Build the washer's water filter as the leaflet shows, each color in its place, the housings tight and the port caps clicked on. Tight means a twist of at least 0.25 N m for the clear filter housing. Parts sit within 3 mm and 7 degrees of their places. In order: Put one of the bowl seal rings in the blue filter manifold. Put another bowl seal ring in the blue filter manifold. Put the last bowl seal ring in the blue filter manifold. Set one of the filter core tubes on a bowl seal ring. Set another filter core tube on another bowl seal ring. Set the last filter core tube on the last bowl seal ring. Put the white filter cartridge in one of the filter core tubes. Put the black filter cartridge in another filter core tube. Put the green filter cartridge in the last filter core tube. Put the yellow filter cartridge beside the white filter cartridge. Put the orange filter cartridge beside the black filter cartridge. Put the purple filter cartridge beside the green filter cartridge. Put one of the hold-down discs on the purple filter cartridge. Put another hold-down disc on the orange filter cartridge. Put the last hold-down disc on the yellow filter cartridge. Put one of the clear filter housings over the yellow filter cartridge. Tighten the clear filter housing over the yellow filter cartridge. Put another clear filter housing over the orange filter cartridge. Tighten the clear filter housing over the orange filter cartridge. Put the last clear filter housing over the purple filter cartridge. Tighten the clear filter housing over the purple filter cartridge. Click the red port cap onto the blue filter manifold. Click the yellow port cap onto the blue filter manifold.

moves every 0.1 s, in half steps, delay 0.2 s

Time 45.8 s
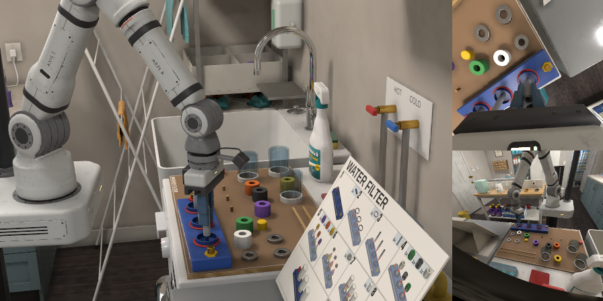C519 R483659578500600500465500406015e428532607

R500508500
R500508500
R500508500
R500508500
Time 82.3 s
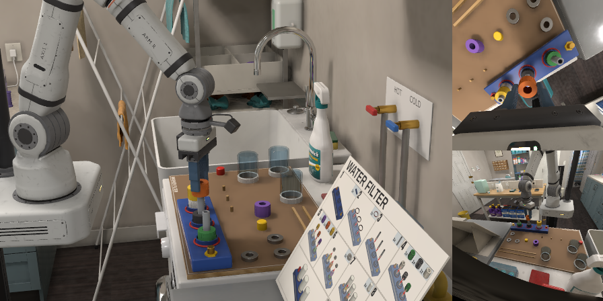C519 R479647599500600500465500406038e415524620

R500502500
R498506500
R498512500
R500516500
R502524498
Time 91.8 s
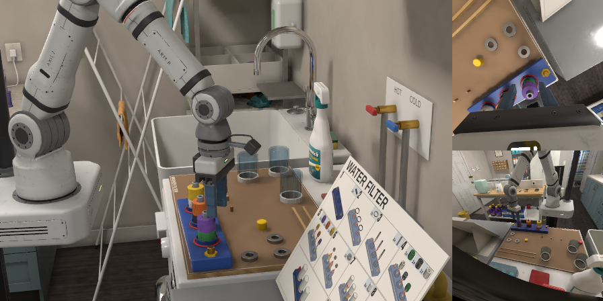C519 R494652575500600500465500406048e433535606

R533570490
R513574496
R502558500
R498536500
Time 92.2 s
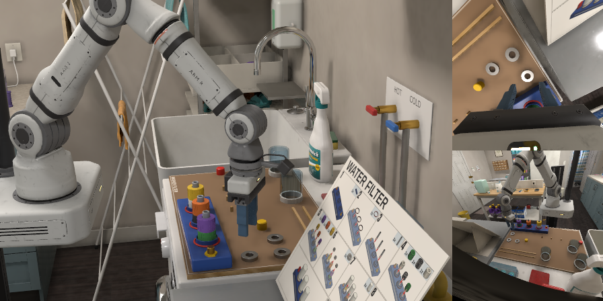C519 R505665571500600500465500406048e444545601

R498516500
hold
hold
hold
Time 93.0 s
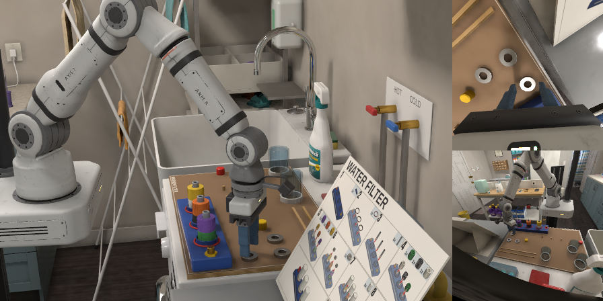C519 R505674571500600500465500406048e447548600

R500516500
R500510500
hold
hold
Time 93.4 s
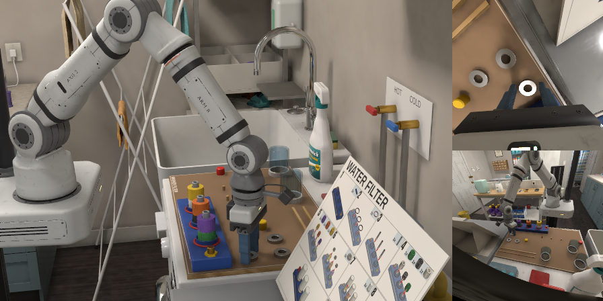C519 R506677571500600500465500406048e449550599

R500498500500500500460
R500500500500500500460
R500500500500500500460
R498500500500500500460
R500498500500500500463
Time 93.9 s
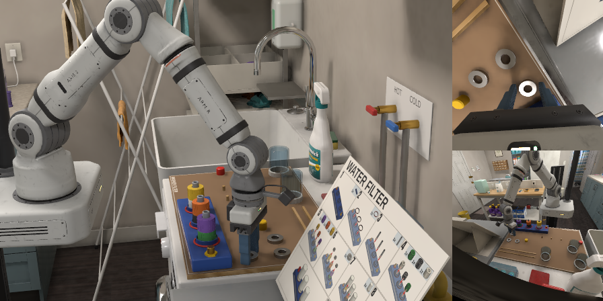C519 R506677571500600500465500406037e449550599

hold
R500498500
R500486500
R500466500
R498440502
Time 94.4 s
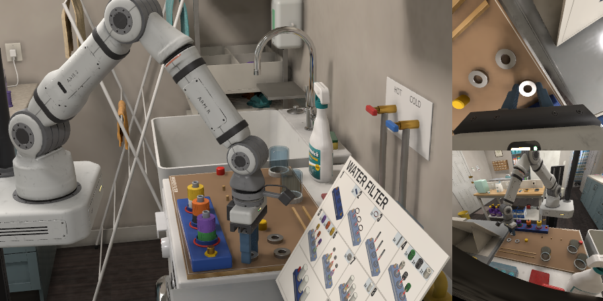C519 R506677571500600500465500406036e448550599

R496422501
R485412505
R468412508
R446420516
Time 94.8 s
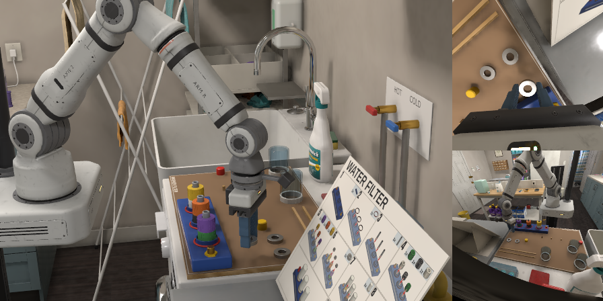C519 R505663571500600500465500406036e441542603

R429434520
R424462521
R429490518
R448510514
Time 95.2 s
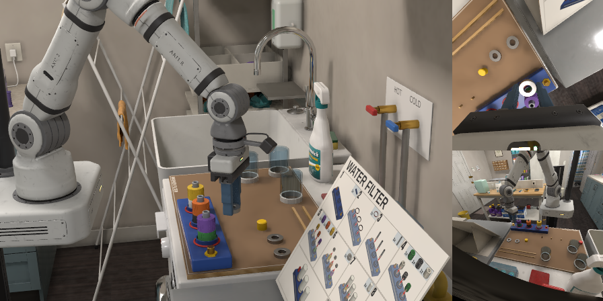C519 R492647575501600500465500406036e426531609

R470516508
R487516504
R496512501
R500508500
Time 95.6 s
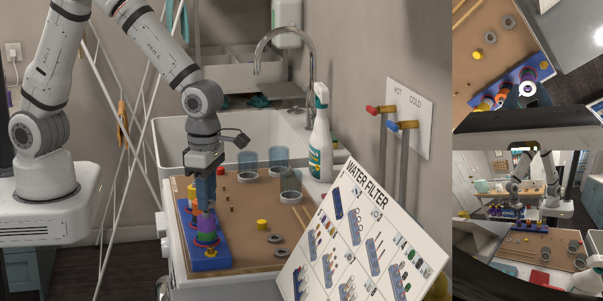C519 R483649578500600500465500406036e422529610

R500502500
hold
hold
R500500500
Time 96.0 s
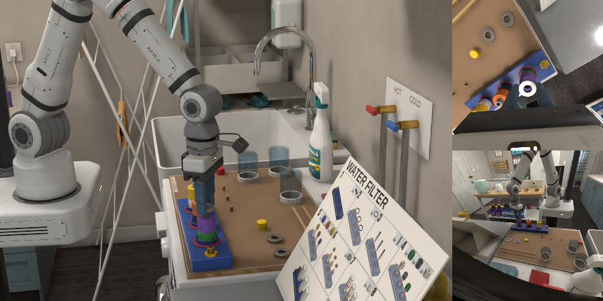C519 R483651578500600500465500406036e422529610

R500504500
R500506500
R498508500
R498508500
R498508500
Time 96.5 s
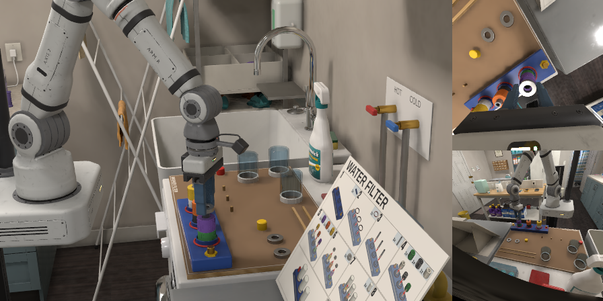C519 R483652578500600500465500406036e423529609

R500506500
R500508500
R500508500
hold
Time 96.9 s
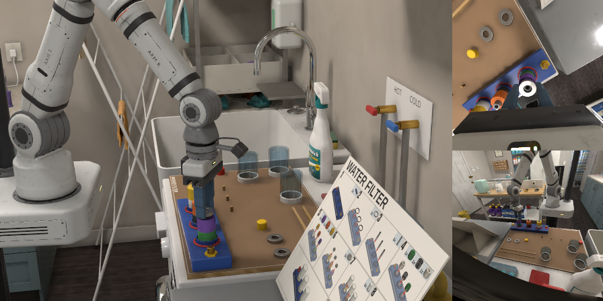C519 R482653578500600500465500406036e424530609

hold
hold
R500500500500500500514
R500500500500500500510
hold
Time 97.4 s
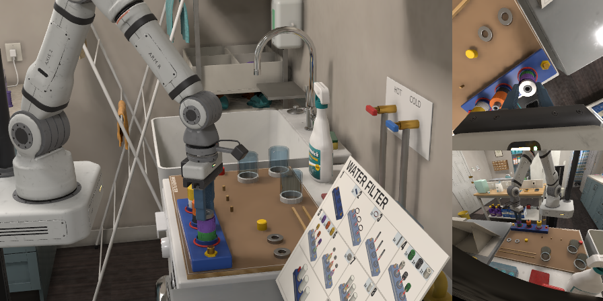C519 R482654578500600500465500406036e424530609

hold
R500490500
R500474500
R508456500500496500500
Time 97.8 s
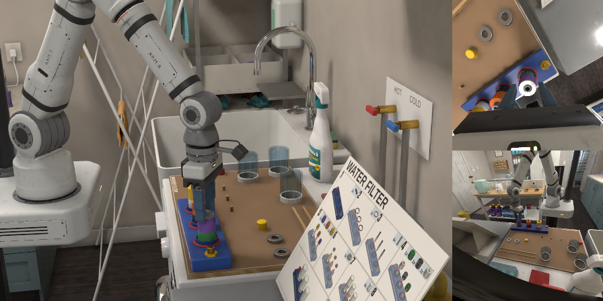C519 R482654578500600500465500406046e424530609

R525442499500492500500
R549452498500486500505
R575478495500478500500
R594512490500468500500
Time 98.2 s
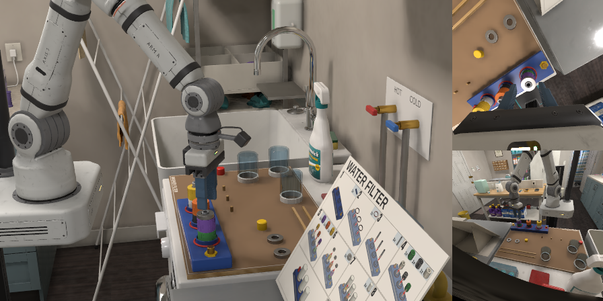C519 R486644577500600500469500405046e422529611

R602540490500462500500
R602564490500462500497
R600582492500464500500
R585590493500472498500
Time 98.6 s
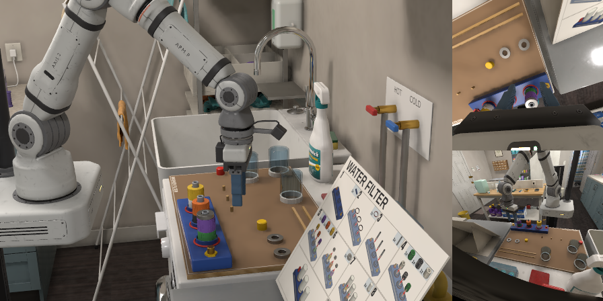C519 R506648575500600500493500400051e439539606

R560588494500482498507
R533570497498490498500
R515548499498496498500
R502526500
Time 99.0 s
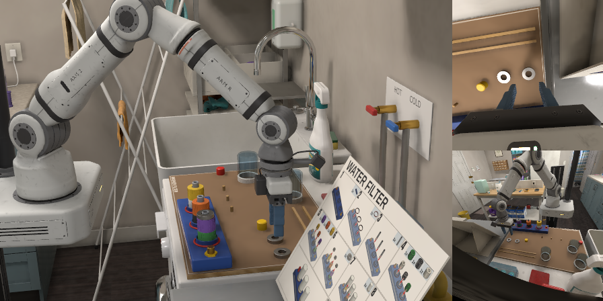C519 R522667574499600500511500401048e454554602

hold
hold
hold
hold
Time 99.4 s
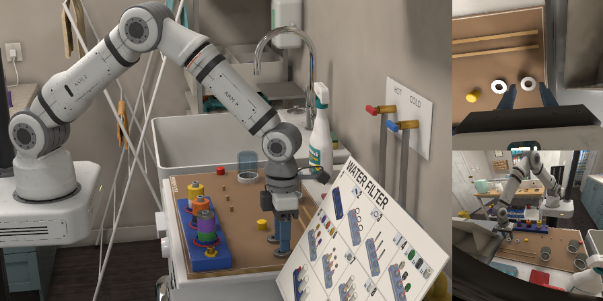C519 R523672574500600500512500401048e455556602

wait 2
R500510498
R500518498
R500522498
R500520500
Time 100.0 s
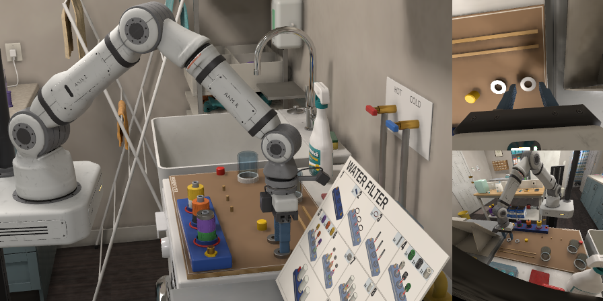C519 R523674574500600500512500401048e456557601

R500516500
R500510500500500500460
R500504500500500500460
R500500500500500500460
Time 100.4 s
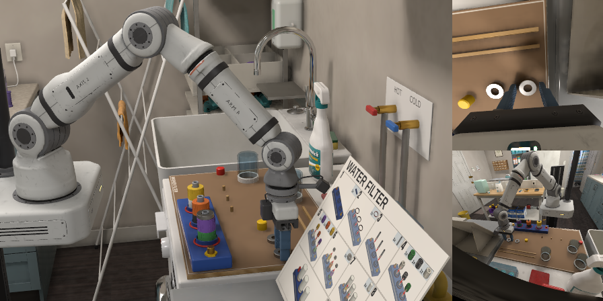C519 R523677574500600500512500401046e458559601

R498500500500500500463
R498496500
R495484503
R486464507
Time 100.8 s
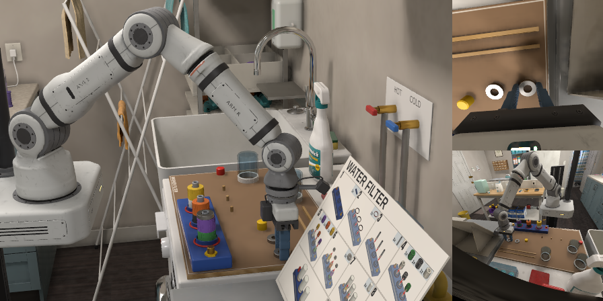C519 R523677574500600500512500401036e457559601

R463438521
R438416534
R417406546
R405408554
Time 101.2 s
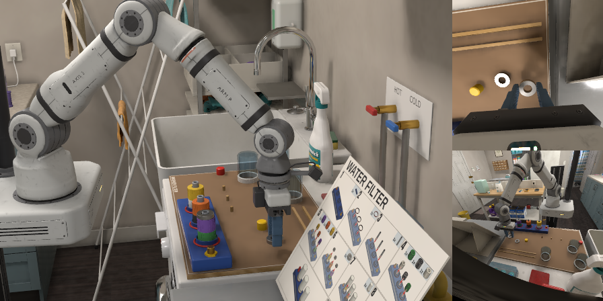C519 R516665578501600500512499401036e449547605

R398418559
R398434561
R403464558
R410492553
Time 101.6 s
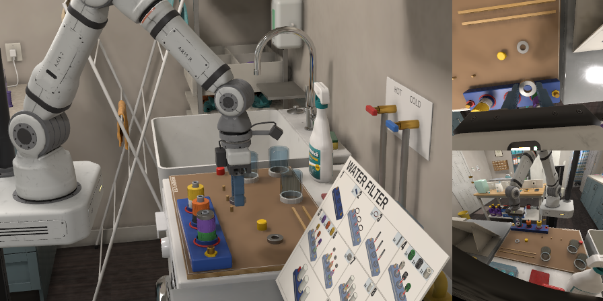C519 R495648590501600499512499401036e427530615

R433512539
R456518524
R480518510
R493514505
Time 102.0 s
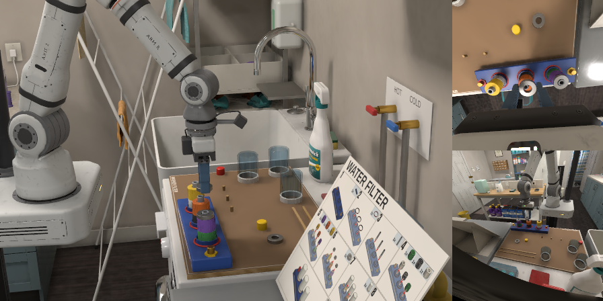C519 R480648599501600500512500401036e417525620

hold
hold
hold
R500502498
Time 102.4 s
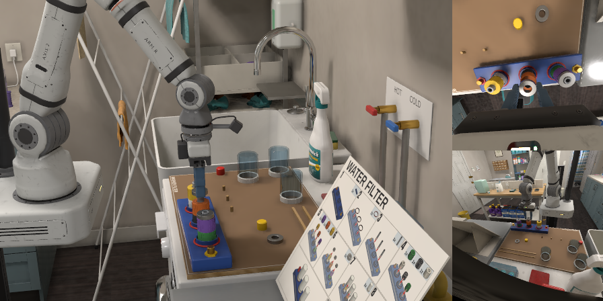C519 R479650599500600500512500401036e417525620

R500506498
R500510498
R500510500
R500510500
R500508500
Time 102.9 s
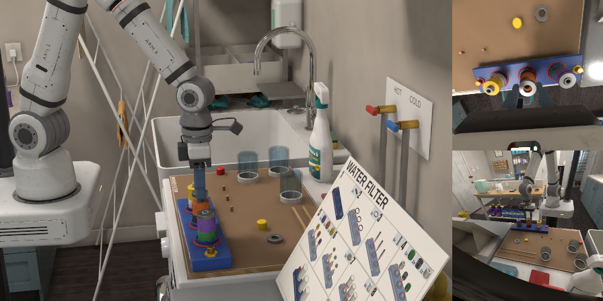C519 R479652599500600500512500401036e419526619

R500508500
R500508500
R500508500
hold
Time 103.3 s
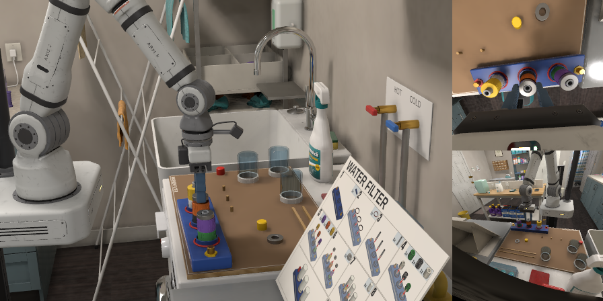C519 R479654599500600500512500401036e420526619

hold
hold
R500498500500500500514
R500498500500498500510
hold
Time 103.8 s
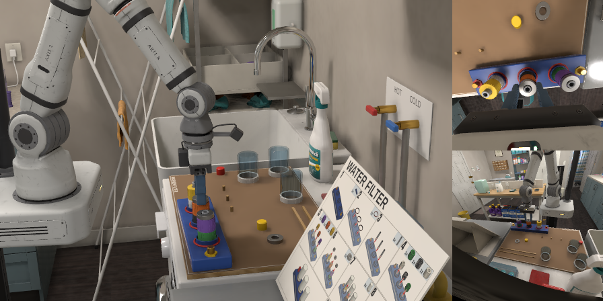C519 R479655599500600500512500401036e420527619

hold
R500490500
R500472500
R500458500
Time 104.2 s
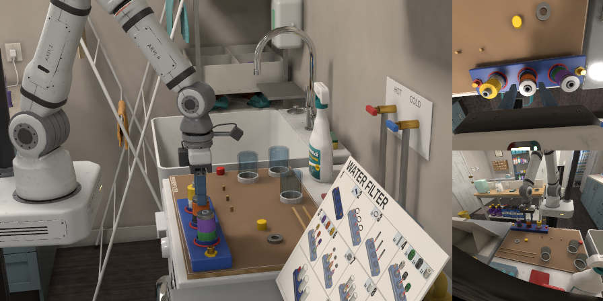C519 R479654599500600500513500401046e420526619

R502454498
R524472495500502500505
R555502489
R589540483
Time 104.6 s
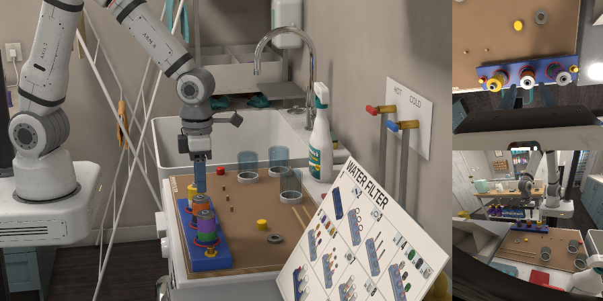C519 R481646598501600500512500401046e416525620

R615570478500498500497
R625586476
R625592476
R604580480
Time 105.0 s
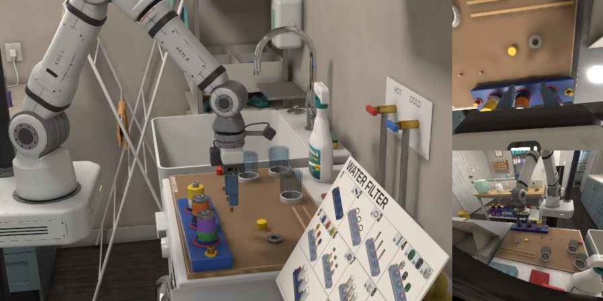C519 R504658594500600500513500401049e438537614

R572556486
R540530492
hold
R504502501
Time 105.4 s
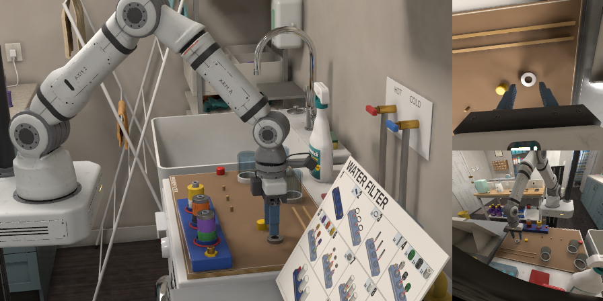C519 R520671591500600500513500401048e454551610

hold
hold
R498508500
R498516500
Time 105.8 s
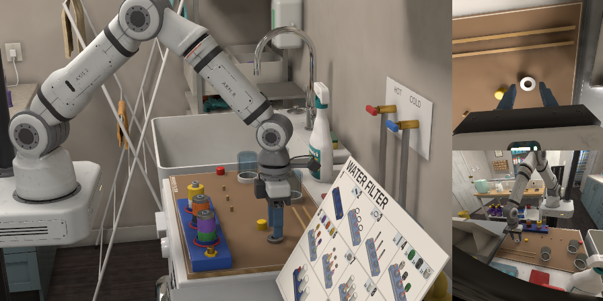C519 R521672591500600500513500401048e454551611

R500522500
R500522500
R500516500
R498508500500500500460
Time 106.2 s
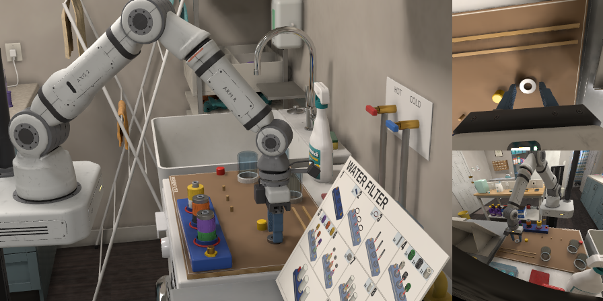C519 R521676591500600500513500401048e456553610

R500504498500500500460
R500500500500500500460
R500500500500500500460
R500500500500500500462
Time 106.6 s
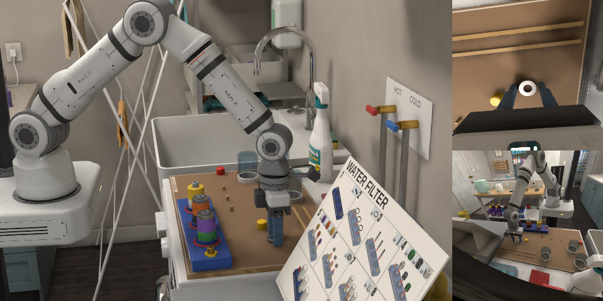C519 R521677591500600500513500401038e457554610

R500500500
R500496500
R498478500
R493456503
R474428517
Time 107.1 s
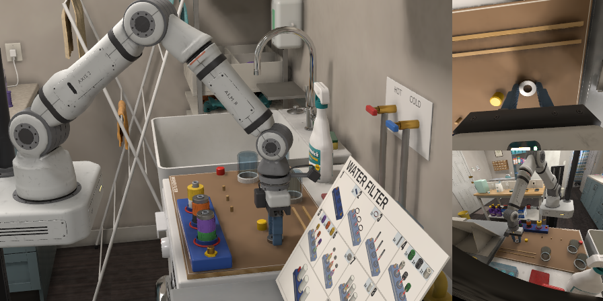C519 R521677591500600500513500401036e456553610

R452406535
R422396554
R399402565
R390426570
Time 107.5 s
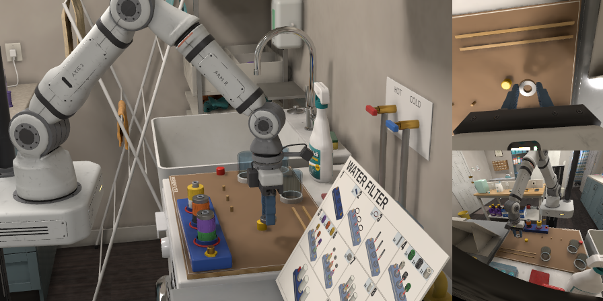C519 R513660596501600500513499401036e442539616

R390454572
R392480570
R397498567
R420512551
